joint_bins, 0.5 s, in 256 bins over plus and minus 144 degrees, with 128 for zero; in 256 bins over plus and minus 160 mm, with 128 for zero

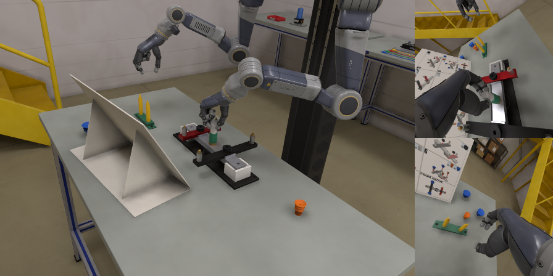R joints 92 20 -64 107 24 -78 -6, 423 -405 193, 0 0 -100, 97 -25 0, 39, tips 15 19 125, 23 73 126, 6 74 125, -10 41 66, -22 39 60. L joints 40 8 -66 100 31 -74 -41, 382 0 122, 1 -1 -100, -40 92 -1, 13, tips 15 -33 123, 24 -62 126, 6 -59 125, -9 -41 58, -21 -40 52. Torso joints 770. Base. Camera 962 792 635, -50 -71 -50, -83 55 5

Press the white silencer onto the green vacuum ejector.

128 128 128 128 128 128 128 104 128 128 128 128 128 128 128 128 128 128 128 128 128 128 128 128 129 128 128 129 127 128 38 126 143 132 129 118 131 128 120 131 127 127 127 128 128 128 128 128 128 128
